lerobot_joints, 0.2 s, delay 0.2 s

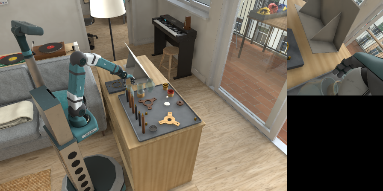R joints -8 11 121 11 0, 557 84 128, 0 0 -100, 99 14 0, 65, tips 15 8 125, 21 87 126, 4 90 126. Torso joints 537. Base. Camera -251 -1056 1094, 51 60 -62, 74 -67 -4
{"j1.pos": -7.9, "j2.pos": 11.0, "j3.pos": 121.0, "j4.pos": 10.9, "j5.pos": 0.1, "grip.pos": 68, "thumb_x.pos": 15.4, "thumb_y.pos": 8.3, "thumb_z.pos": 125.0, "index_x.pos": 20.9, "index_y.pos": 86.9, "index_z.pos": 125.6, "middle_x.pos": 4.2, "middle_y.pos": 89.5, "middle_z.pos": 125.6, "t1.pos": 536.6, "forward.pos": 0.0, "left.pos": 0.0, "turn_left.pos": 0.0}

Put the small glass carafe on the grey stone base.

{"j1.pos": -7.8, "j2.pos": 12.7, "j3.pos": 122.1, "j4.pos": 8.1, "j5.pos": 0.0, "grip.pos": 70, "thumb_x.pos": 15.4, "thumb_y.pos": 5.5, "thumb_z.pos": 125.0, "index_x.pos": 20.9, "index_y.pos": 87.9, "index_z.pos": 125.6, "middle_x.pos": 4.2, "middle_y.pos": 87.3, "middle_z.pos": 125.6, "t1.pos": 536.6, "forward.pos": 0.0, "left.pos": 0.0, "turn_left.pos": 0.0}
